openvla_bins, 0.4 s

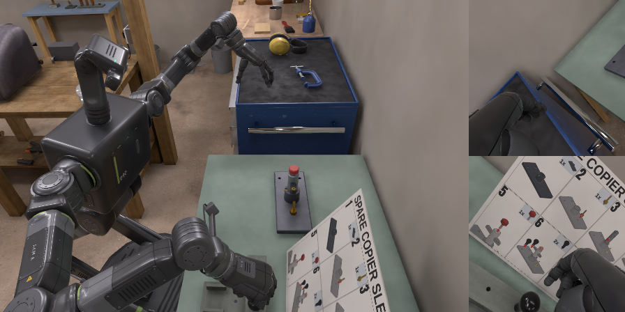R 42 292 699, 5 77 64, 100 0 -8, 26, tips 15 18 125, 15 76 126, 6 44 74, -10 40 66, -22 39 60. L 70 -270 1195, 5 77 64, -95 -15 26, 96, tips 15 12 123, 21 -106 124, 4 -106 125, -13 -107 122, -28 -104 102. Base. Camera 1617, -6 -77 -64

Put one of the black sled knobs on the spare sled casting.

130 149 145 128 128 128 74 128 128 128 128 128 128 128 128 128 128 128 128 128 128 128 128 128 128 128 128 128 255 128 128 128 128 128 128 128 128 128 128 128 128 128 128 128 128 128 128
